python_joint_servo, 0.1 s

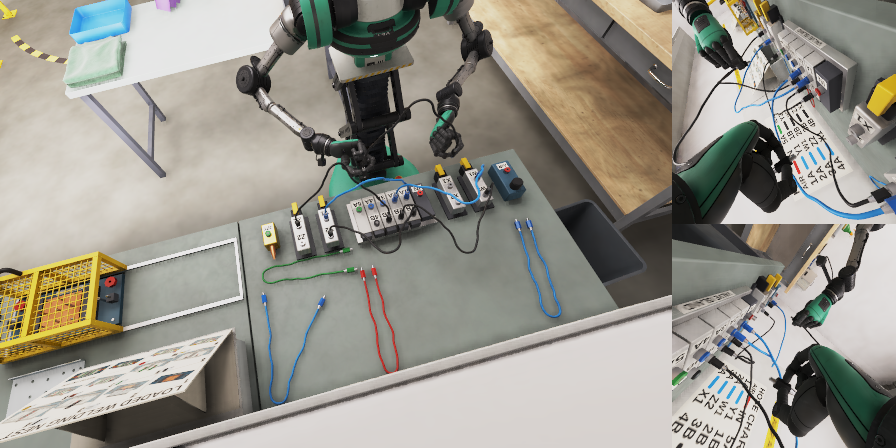R joints -7 52 -11 117 -39 19 -5, 495 -178 186, 99 17 0, -17 99 0, 2, tips 18 34 106, 18 58 107, 7 45 63, -10 43 56, -22 42 51. L joints 8 37 -33 124 -14 -28 -39, 515 98 182, 97 20 -14, -21 98 0, 2, tips 20 -33 107, 19 -56 108, 6 -45 63, -10 -43 56, -22 -42 51. Torso joints 314. Base. Camera 1053 -339 992, -46 3 -89, 25 96 -9
right.servo_j([-0.127, 0.916, -0.200, 2.043, -0.677, 0.332, -0.088])
right.gripper.move(0.002)
right.move_thumb(0.018, 0.034, 0.106)
right.move_index(0.018, 0.058, 0.107)
right.move_middle(0.007, 0.045, 0.063)
right.move_ring(-0.010, 0.043, 0.056)
right.move_little(-0.022, 0.042, 0.051)
left.servo_j([0.134, 0.647, -0.583, 2.167, -0.243, -0.494, -0.676])
left.gripper.move(0.002)
left.move_thumb(0.020, -0.033, 0.107)
left.move_index(0.019, -0.056, 0.108)
left.move_middle(0.006, -0.045, 0.063)
left.move_ring(-0.010, -0.043, 0.056)
left.move_little(-0.022, -0.042, 0.051)
torso.move(0.314)
base.move(0.000, 0.000, 0.000)

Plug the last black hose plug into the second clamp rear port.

right.gripper.move(0.000)
right.move_thumb(0.019, 0.040, 0.103)
right.move_index(0.019, 0.052, 0.105)
right.move_middle(0.007, 0.045, 0.062)
left.servo_j([0.134, 0.650, -0.582, 2.168, -0.241, -0.494, -0.675])
left.gripper.move(0.000)
left.move_thumb(0.021, -0.050, 0.099)
left.move_index(0.023, -0.039, 0.095)
left.move_ring(-0.011, -0.043, 0.056)
left.move_little(-0.022, -0.042, 0.050)
